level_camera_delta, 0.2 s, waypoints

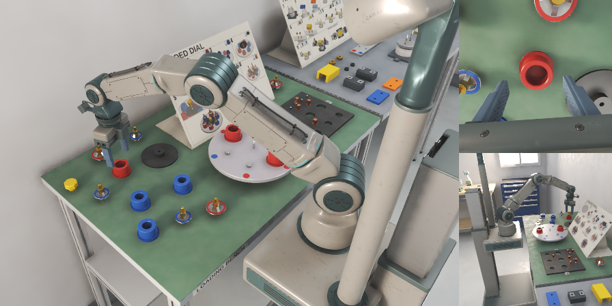R -328 814 955, 1 100 0, 36 0 93, 68. Base. Camera 885, 0 64 76, 100 0 0

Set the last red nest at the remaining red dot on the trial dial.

R500501501500500500500
